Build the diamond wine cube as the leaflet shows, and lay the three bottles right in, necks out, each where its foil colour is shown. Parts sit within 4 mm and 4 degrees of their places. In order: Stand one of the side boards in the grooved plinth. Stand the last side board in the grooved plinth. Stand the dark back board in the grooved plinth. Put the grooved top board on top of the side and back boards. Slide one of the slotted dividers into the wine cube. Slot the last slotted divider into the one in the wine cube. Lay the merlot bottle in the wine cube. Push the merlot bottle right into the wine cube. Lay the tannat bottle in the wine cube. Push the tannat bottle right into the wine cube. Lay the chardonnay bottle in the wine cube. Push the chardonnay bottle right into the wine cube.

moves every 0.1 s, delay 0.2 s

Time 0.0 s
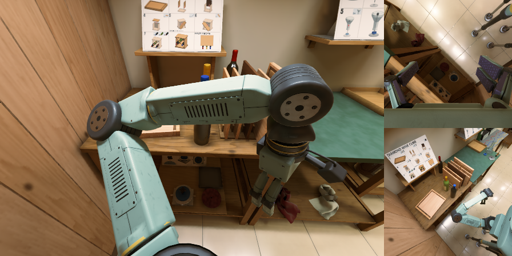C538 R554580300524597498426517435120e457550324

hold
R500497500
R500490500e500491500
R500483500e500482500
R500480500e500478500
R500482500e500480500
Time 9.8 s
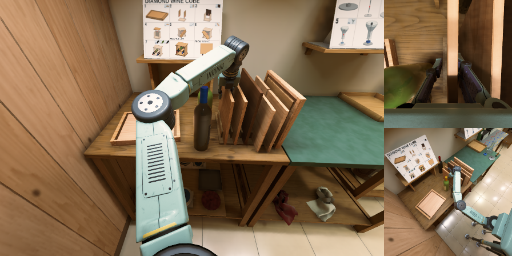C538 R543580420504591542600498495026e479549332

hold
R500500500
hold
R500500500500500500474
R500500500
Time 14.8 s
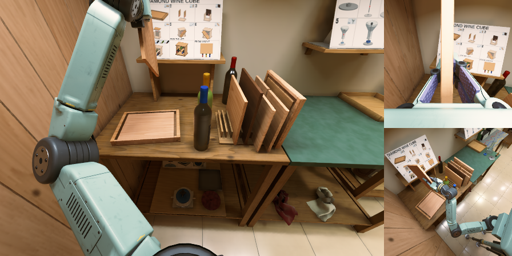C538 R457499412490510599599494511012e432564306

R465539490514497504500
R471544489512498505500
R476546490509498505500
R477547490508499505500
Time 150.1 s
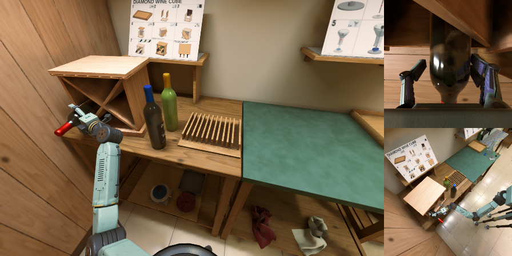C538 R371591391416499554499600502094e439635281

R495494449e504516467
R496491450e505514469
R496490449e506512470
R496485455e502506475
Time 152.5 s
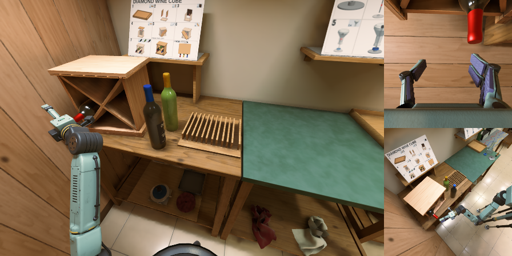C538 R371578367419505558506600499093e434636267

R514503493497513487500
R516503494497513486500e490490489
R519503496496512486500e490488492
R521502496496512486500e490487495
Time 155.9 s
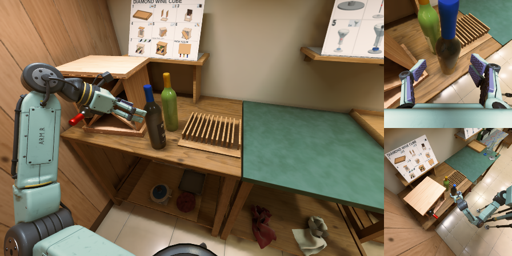C538 R450569369559564549564500423093e418597279

R505506505
R512514510
R519521516
R522524518
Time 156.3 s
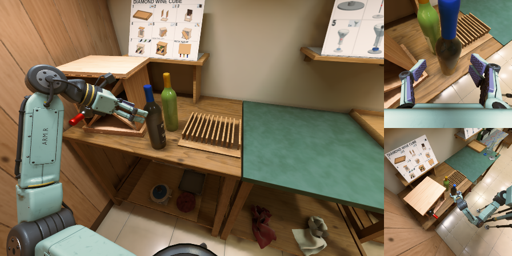C538 R452570370559564549564500423093e418598280

R521524518
R518521515
R513515511
R509509507e502502502
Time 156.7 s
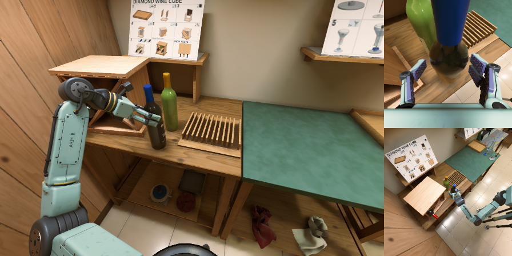C538 R461580378559564549564500423094e421604283

hold
hold
R500500500
hold
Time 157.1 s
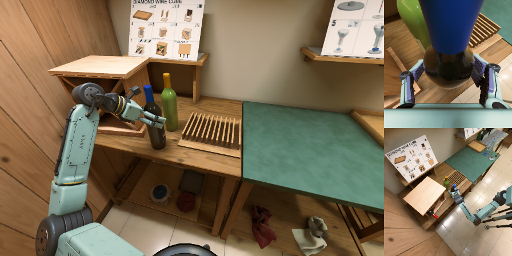C538 R464584380559564549564500423094e423606284

R500500500500500500460
R500500500499500500460
R500500500500500500460
R500500500500500500460
R500500500500500500460
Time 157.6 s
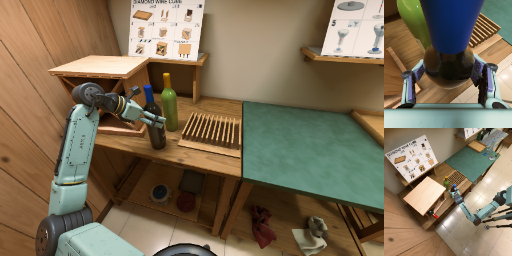C538 R464584380559564549564500423085e423606285

R500500500500500500460
R499500500500500500490
R499500501500500500490
R499498501500500500490
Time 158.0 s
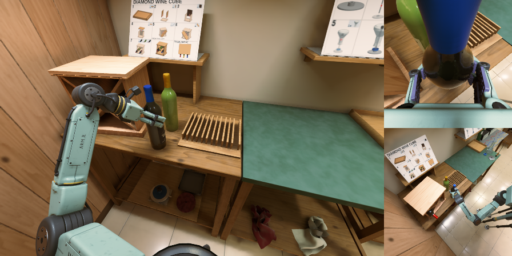C538 R464584380559564549564500423072e423606284

R500491501
R500483500
R500475499
R499472497
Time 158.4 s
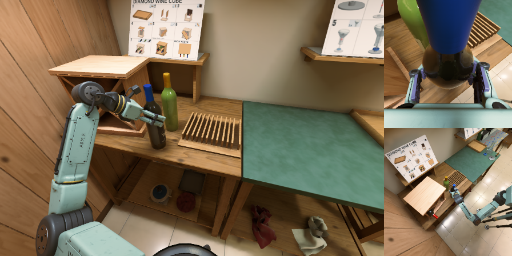C538 R464583381559565548564499423072e423606285

R499481498
hold
hold
hold
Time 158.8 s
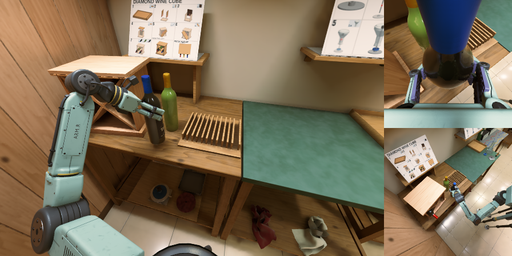C538 R464576380559565548564500423072e422600287

hold
hold
R499496498
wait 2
R500496498
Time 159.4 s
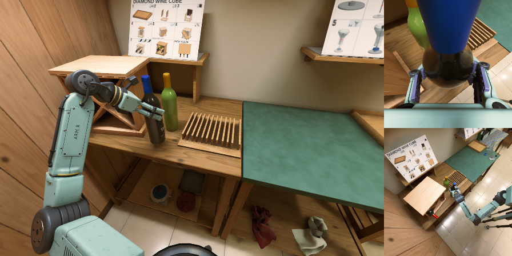C538 R464575380559564549564500423072e422600287

hold
hold
R495498493504501501500
R489500486509503503500
R483501479513504504500
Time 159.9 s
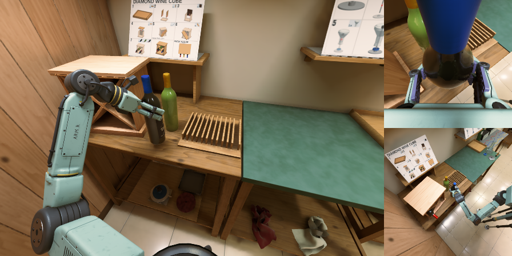C538 R464575380559564549564500423072e422600287

R481502475514506505500
R480502475516507506500e500525473
R481502477516507506500e502525474
R480502478516507505500e504524477
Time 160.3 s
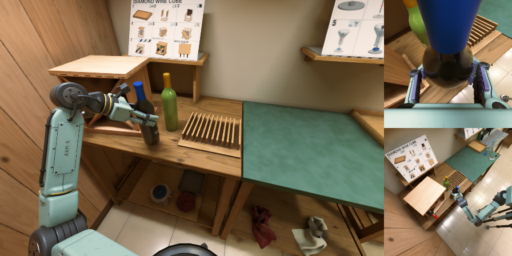C538 R458577372558558557559518421072e421609278

R481502481516507505500e506523481
R481503484516507506500e507522484
R482502486516507507500e508519487
R482502487516507507500e508517489
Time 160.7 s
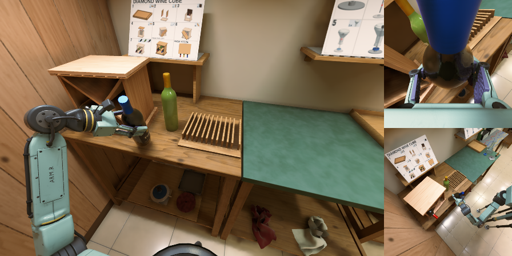C538 R450579363560548564549542423072e423620268

R482501487517507506500e508516490
R481502487517507506500e508515491
R482501487517507506500
R482501487517508506500
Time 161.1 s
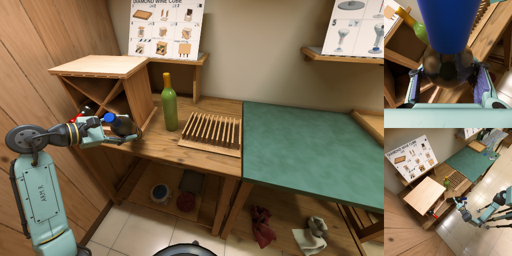C538 R442581358563538568536564432072e427628264

R481501486517508505500
R481501487517508505500
R482500488517507505500
R483500490518507505500
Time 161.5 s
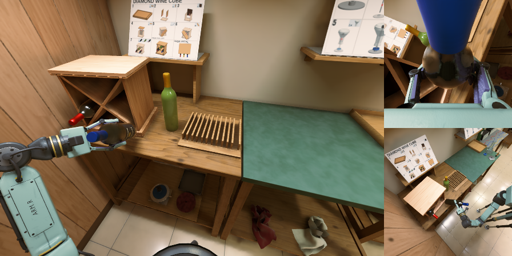C538 R434583352568526569523581446072e430633262

R484500492518508505500
R484500496518508505500
R484500499517508505500
R486499502517507505500
